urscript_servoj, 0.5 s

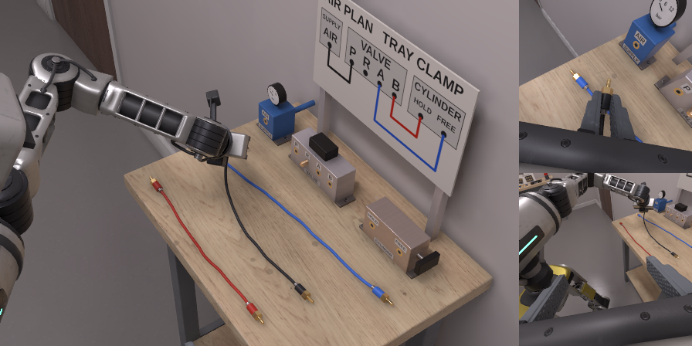R joints 59 33 -25 116 -58 88 -30, 312 -50 333, -31 84 -44, 93 37 5, 110. L joints 84 93 -101 104 -139 79 103, 352 625 77, 13 68 -72, 98 -18 0, 14. Torso joints 414. Base. Camera 472 -478 1079, -4 72 -70, 100 5 0
servoj([1.0311, 0.5786, -0.4339, 2.0233, -1.0097, 1.5397, -0.5299]) # right
rq_move(0) # right
servoj([1.4604, 1.6277, -1.7635, 1.8215, -2.4216, 1.3719, 1.7919]) # left
rq_move(224) # left
set_torso([0.414])
set_base([0.000, 0.000, 0.0000])

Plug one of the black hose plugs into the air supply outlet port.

servoj([1.0354, 0.5721, -0.4298, 2.0197, -1.0115, 1.5454, -0.5235]) # right
servoj([1.4741, 1.7994, -1.8201, 1.5597, -2.1324, 0.6269, 0.8769]) # left
rq_move(255) # left
set_torso([0.412])
